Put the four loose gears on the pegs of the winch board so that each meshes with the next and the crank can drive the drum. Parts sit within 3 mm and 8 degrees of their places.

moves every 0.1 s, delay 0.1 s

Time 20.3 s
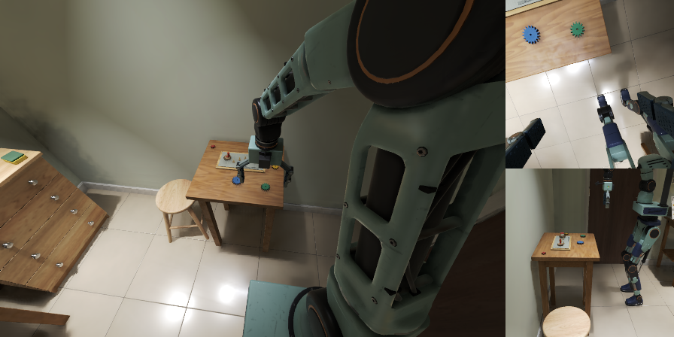C548 R512629350500600501599500487138e532505284

hold
B501501500
B502504500
B504507500
B507511500
B509514500
B511518500
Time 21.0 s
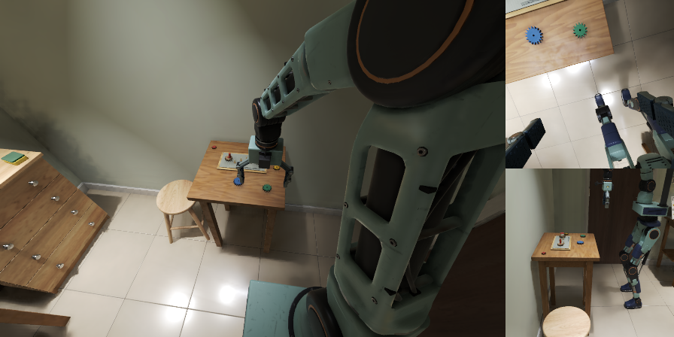C548 R512629350500600501599500487138e531505285

B513521500
B515524500
B517527500
B519530500
B520532500
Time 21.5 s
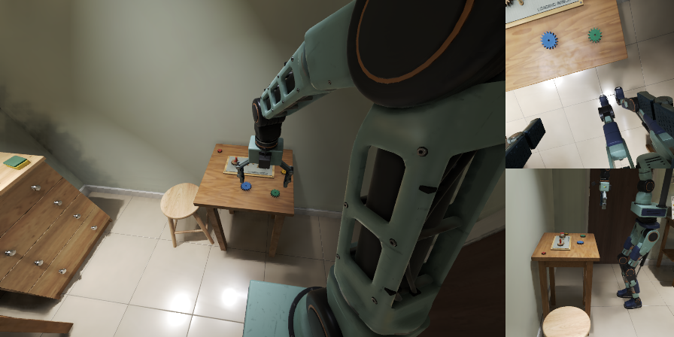C548 R512629350500600501599500487138e530505286

B520533500
B522535501
B523536501
B524538500
B524539500
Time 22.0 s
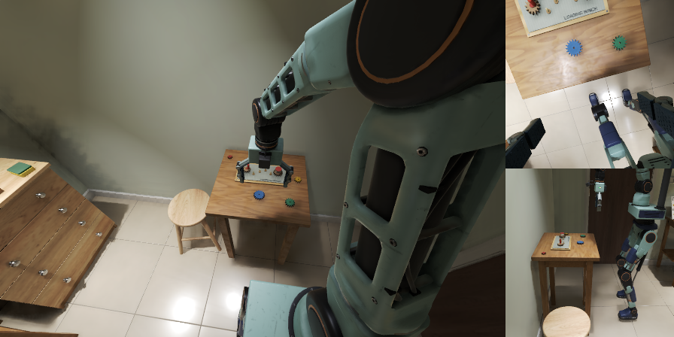C548 R512629350500600501599500487138e530505286

B524539500
B524539500
B524539500
B523538500
B523537500
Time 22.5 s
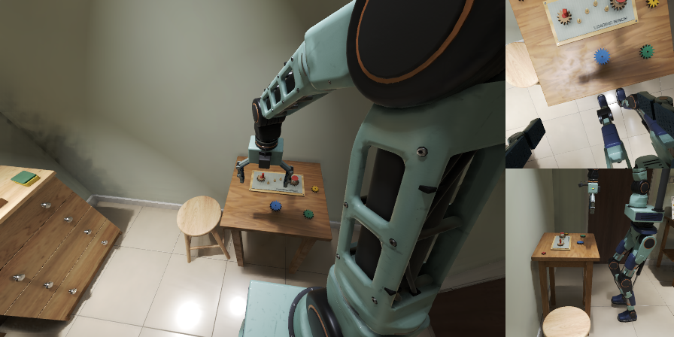C548 R512629350500600500599500487138e530505286

B523536500
B522535500
B520532500
B518529500
B517528501
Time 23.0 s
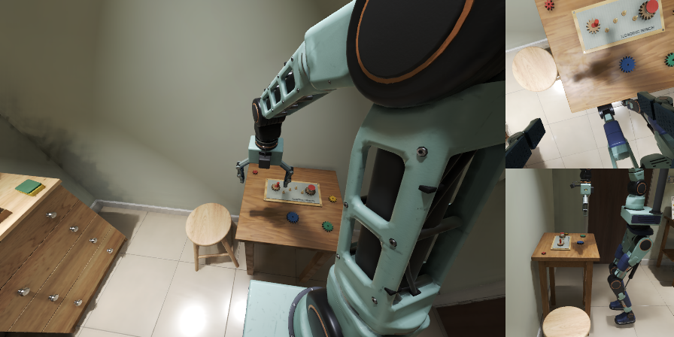C548 R512629350500600500599500487138e530505285

B516525501
B514522500
B512519500
B509515500
B508512500
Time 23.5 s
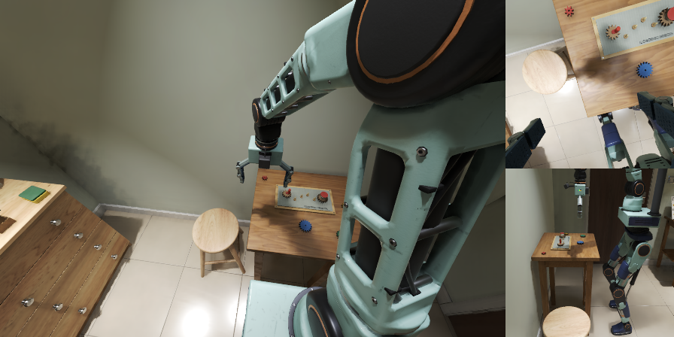C548 R512629350500600500599500487138e531505285

B505509500
B503506500
hold
hold
hold
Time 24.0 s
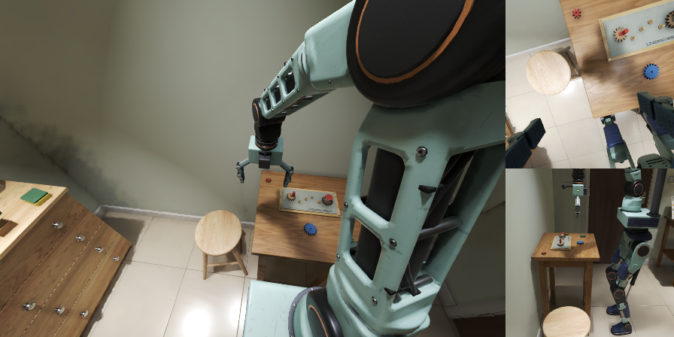C548 R512629350500600500599500487138e532505284

hold
hold
R500501500
R500505500e500505500
R500512500e500512500
R500519500e500518500
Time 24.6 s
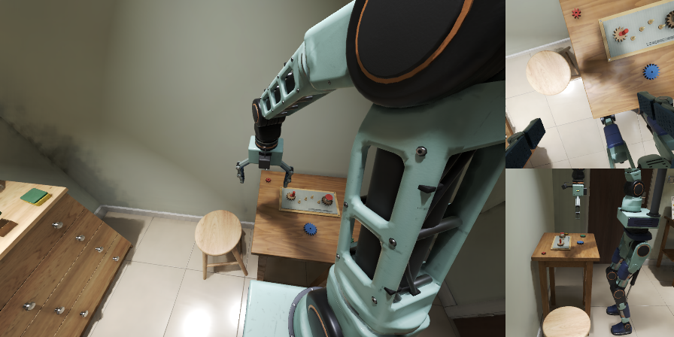C548 R512629350500600501599500487138e532506285

R500524500e500521502
R500526500e499522503
R500522500e500520501
R500520500e500520500
R500519500e500520499
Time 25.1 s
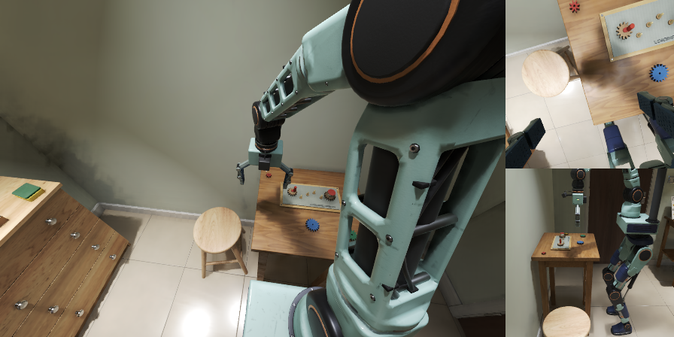C548 R512631350500600500599500487138e532507286

R500519500e500520499
R500520500e500520499
R500520500e500521499
R500521500e500521500
R500519500e500520499
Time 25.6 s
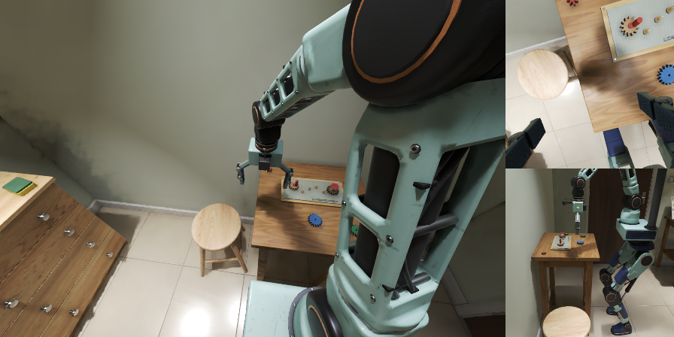C548 R512630350500600500599500487138e531506285

R500514500e501519497
R500507500
hold
hold
R500501500
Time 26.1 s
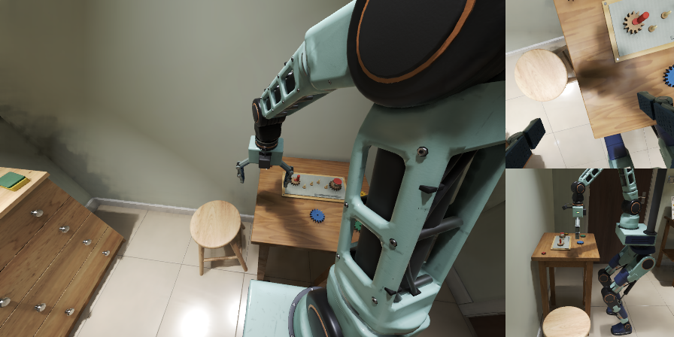C548 R512629350500600501599500487138e532505284

hold
hold
R503501501500503500500
R508502502500507500500
R514503503500511500500
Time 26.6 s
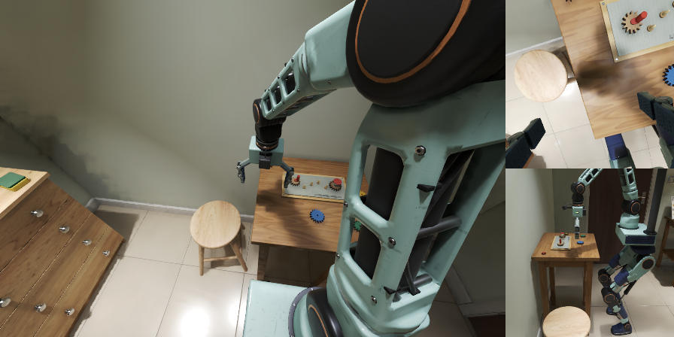C548 R513629351500600500598500482138e532505285

R519503503500514500500
R520504503500516500500
R521505504500517500500
R520505504500517500500
R521504504500517500500
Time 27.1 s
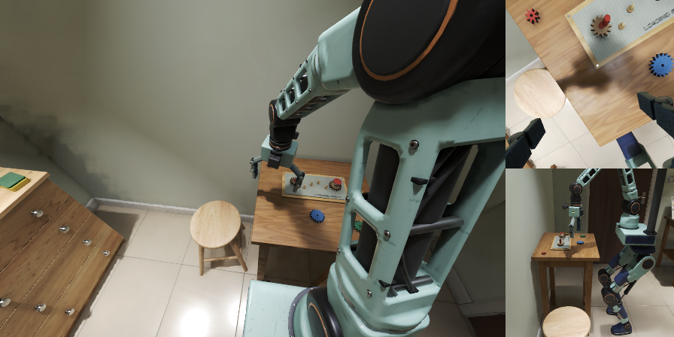C548 R524632352500600500589500454138e534506286

R520503504500517500500
R521504504500517499500
R520505503500516499500
R520505503500516500500
R520504504500516500500
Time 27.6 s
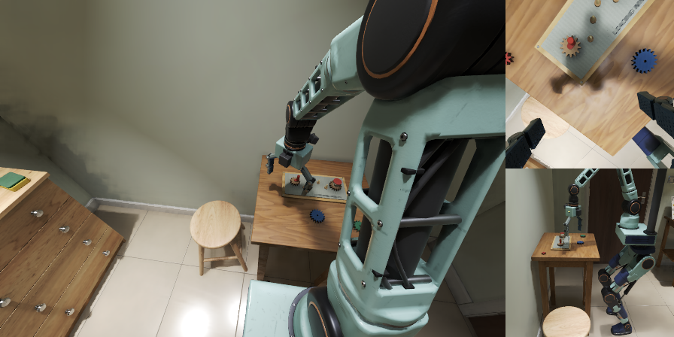C548 R535634354500600500570500428138e535507289

R521504504500517500500
R521504504500517500500
R521504504501517499500
R520504504501516499500
R520504504500516500500
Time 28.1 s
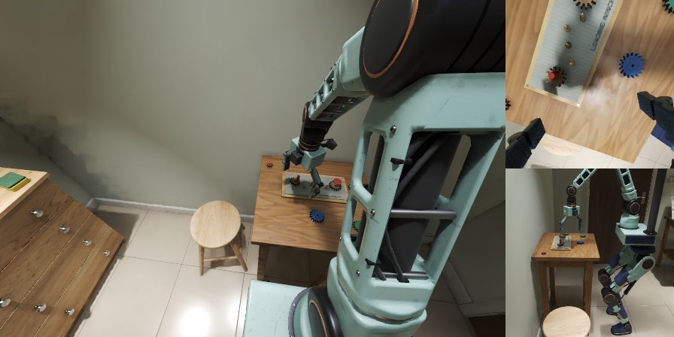C548 R546636356500600500544500410138e537508292

R521504504500517500500
R520505503500517500500
R519504503500516500500
R520504504500516500500
R517504503500514499500
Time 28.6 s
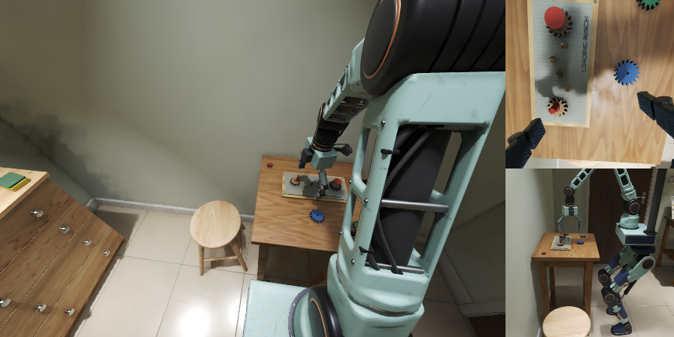C548 R557638358500600500514500401138e539510296

R512503502500510499500
R506501502500506500500
hold
hold
hold
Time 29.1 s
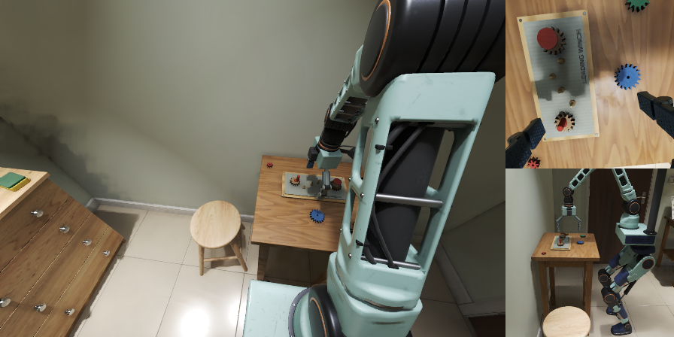C548 R560639359500600500503500400138e540511298

R510500500500498500494
R523501501500497500480
R535501501501497500500
R541502501501496499481
R545502502500495499500
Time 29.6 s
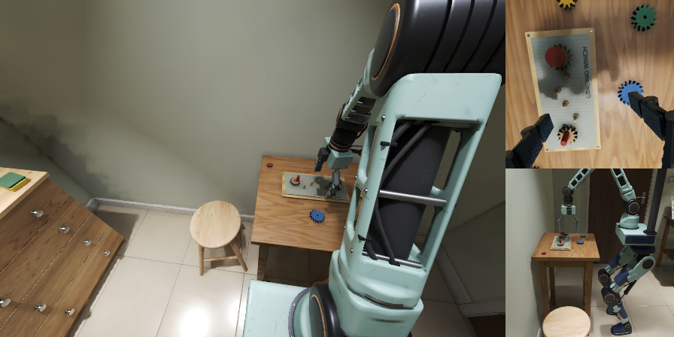C548 R573639359501600501509501400110e545512300

R545504503500494500482
R545504503500495500500
R544504502500495499484
R543505502501495499500
R542508502501495499486
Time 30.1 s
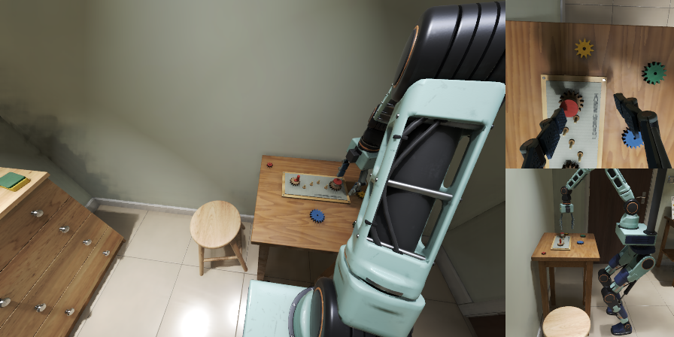C548 R597642361501600500519500402079e557518305

R541515501500495499500
R538521501500496500492
R531520501500497500500
R522514501501497499500
R511507500
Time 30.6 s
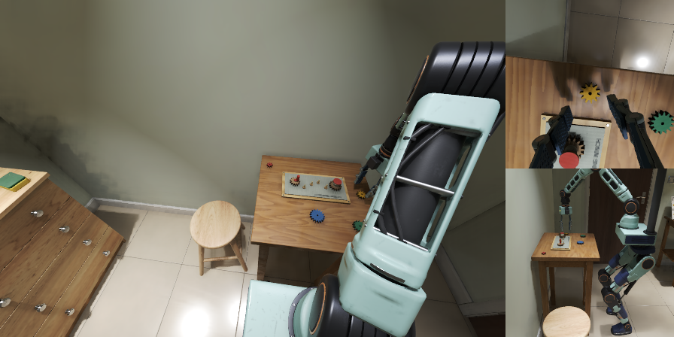C548 R616651361500600500526500403059e569527311

hold
R501500500
hold
R500501500500500500503
R499503500
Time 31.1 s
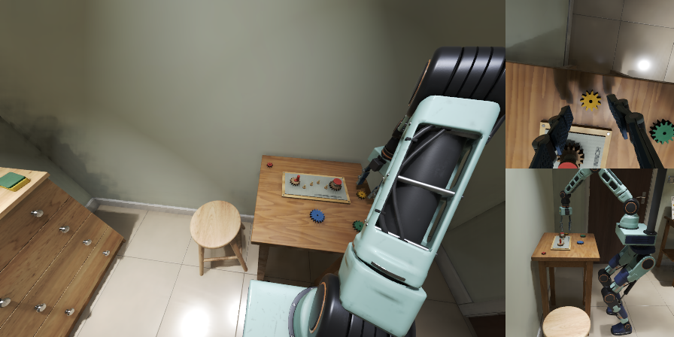C548 R617651361501600501527501404062e569527311

R500505500500500500493
R501508500
R501511500499501500492
R500513500
R500513500
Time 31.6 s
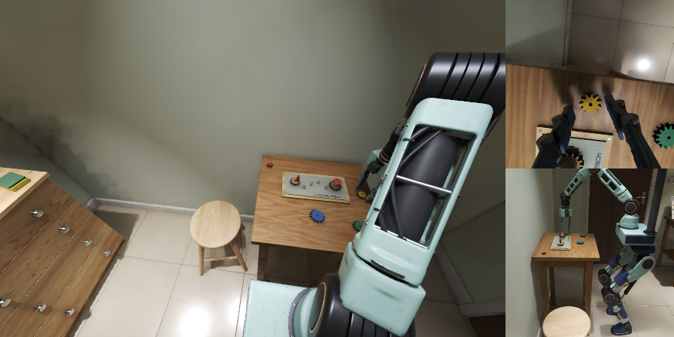C548 R617656361501600500526500403052e571530313

R501509500
R501507500
R500504500
R499501500500500500503
hold
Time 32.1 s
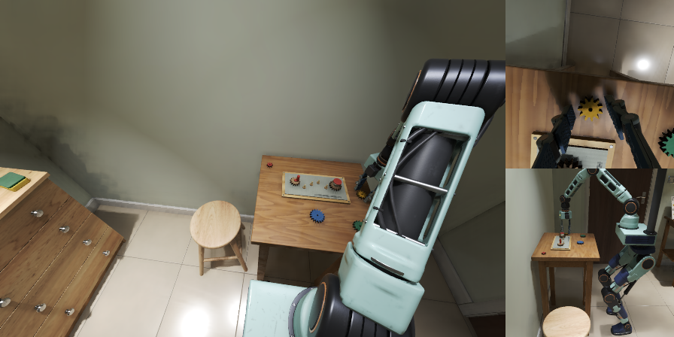C548 R617659361501600500526500403052e571532314

hold
R500500500500500500496
hold
hold
R500500500500500500483
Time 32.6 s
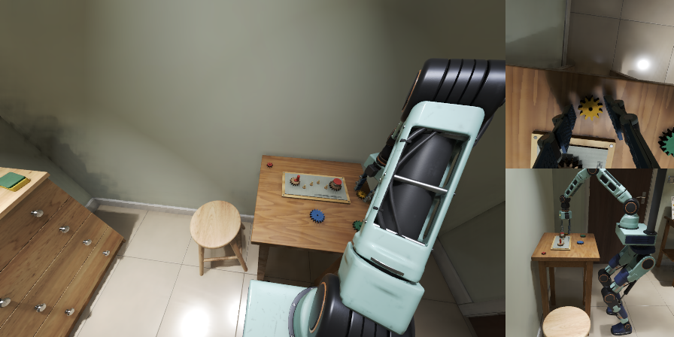C548 R617659361501600500526500403050e571531314

hold
hold
hold
hold
hold
R500493500
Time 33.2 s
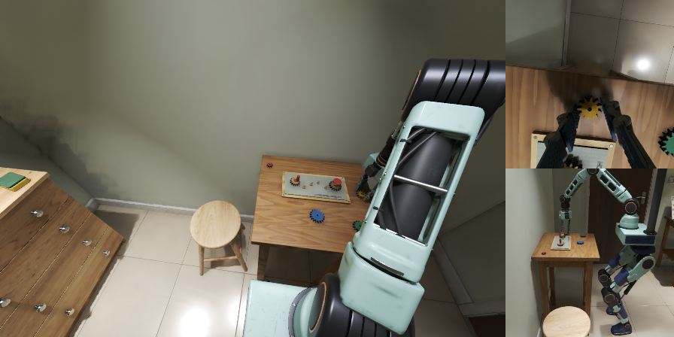C548 R617659361501600500526500403037e571531314

R499484499500501501500
R497475500500502501500
R494472501500503500500
R485471503500504500500
R476475505500505500500
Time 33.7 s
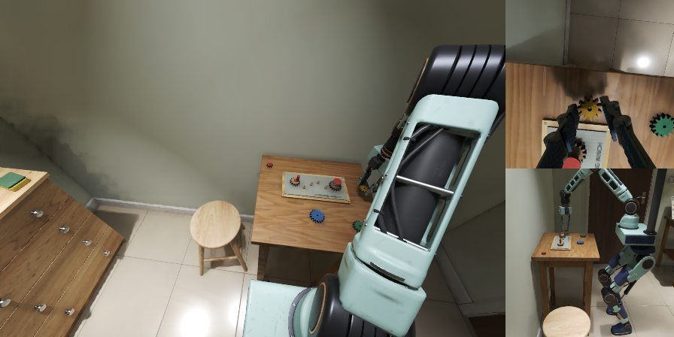C548 R613647362500600500521500402037e567525310

R470483507500506500500
R468493507499506500500
R468498507499506500500
R467499507500506501500
R465500508500507501500
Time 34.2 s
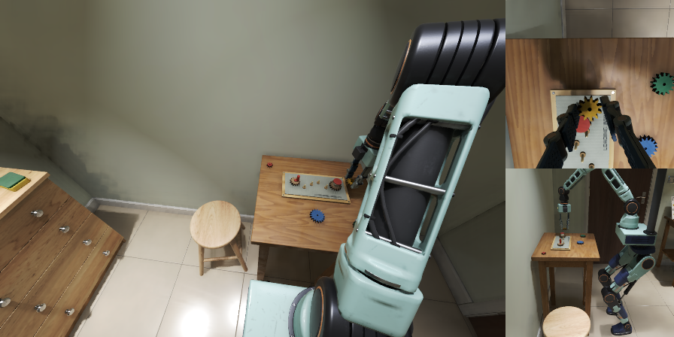C548 R596642366501600500510500401037e556520308

R466501507500507500500
R466504507500506500500
R469507506500505501500
R482513504500503501500
R495515503
